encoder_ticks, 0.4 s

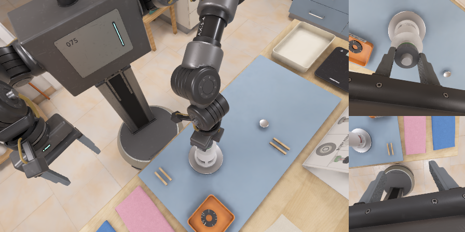R joints 144 30 -114 115 -69 30 -20, 486 -198 402, 25 7 -96, 26 -97 0, 80. L joints 120 7 -128 90 -56 31 -163, 562 107 209, -1 -1 -100, -43 90 0, 42. Torso joints 802. Base. Camera 736 -43 840, -44 17 -88, 57 81 -12
3688,2389,753,3354,1266,2387,1816,80,3416,2126,590,3071,1416,2396,198,42,802,0,0,2048

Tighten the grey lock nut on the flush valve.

3688,2390,753,3354,1266,2387,1816,80,3416,2126,590,3071,1416,2395,198,64,802,0,0,2048
